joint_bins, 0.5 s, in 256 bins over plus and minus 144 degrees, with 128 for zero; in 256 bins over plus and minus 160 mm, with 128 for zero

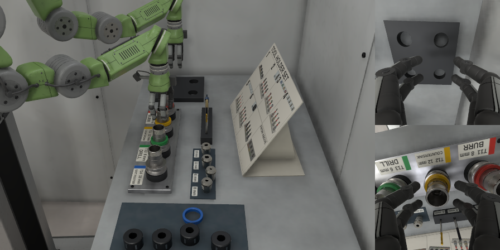R joints -43 5 61 32 41 -121 7, 443 139 112, 0 0 -100, 22 98 1, 57, tips 19 -37 146, 18 37 146, -18 37 146, -18 -37 146. L joints 39 17 41 44 134 128 2, 486 523 118, 0 0 -100, 6 100 0, 52, tips 18 34 147, 18 -34 147, -18 -34 146, -18 35 147. Torso joints 824. Base. Camera 532 -1003 812, 0 83 -55, 100 -1 -3

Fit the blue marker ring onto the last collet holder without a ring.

132 126 136 127 132 121 133 117 128 128 128 128 128 128 128 128 128 128 128 128 128 128 128 128 128 128 128 105 128 128 128 128 128 128 128 128 128 128 128 128 128 128 128 128
